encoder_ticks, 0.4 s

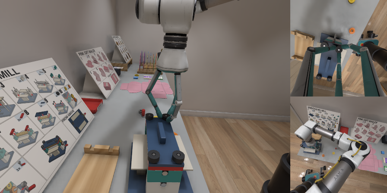R joints 65 59 -81 111 -107 83 85, 419 -222 135, 0 0 -100, -84 55 0, 19, tips 0 -16 198, 16 7 199, -12 9 199. Torso joints 465. Base. Camera 633 127 364, -34 -86 -38, -93 35 5
2787,2721,1126,3311,829,2988,3018,19,0,-16,198,16,7,199,-12,9,199,465,0,0,2048

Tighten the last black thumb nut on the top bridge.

2772,2723,1144,3313,826,2995,3233,3,0,2,192,-13,-3,188,10,-10,189,465,0,0,2048
